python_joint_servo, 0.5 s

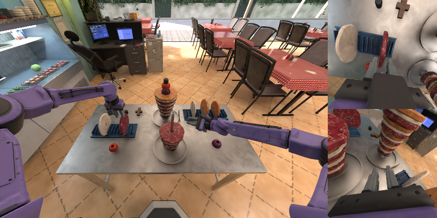R joints 102 58 50 104 28 -4 27, 591 -170 153, 59 64 -49, 80 -37 48, 23. L joints 123 34 36 81 -37 -72 47, 602 282 195, 8 0 -100, 1 -100 0, 29. Torso joints 778. Base. Head 0 45. Camera 132 0 717, 71 0 -70, 0 -100 0
right.servo_j([1.773, 1.017, 0.866, 1.817, 0.489, -0.066, 0.478])
right.gripper.move(0.023)
left.servo_j([2.140, 0.597, 0.636, 1.405, -0.654, -1.251, 0.821])
left.gripper.move(0.029)
torso.move(0.778)
base.move(0.000, 0.000, 0.000)
head.move(0.002, 0.781)

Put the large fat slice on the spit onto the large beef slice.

right.servo_j([1.763, 0.944, 0.963, 1.834, 0.215, 0.634, 1.165])
left.servo_j([2.126, 0.606, 0.653, 1.406, -0.672, -1.255, 0.830])
torso.move(0.781)
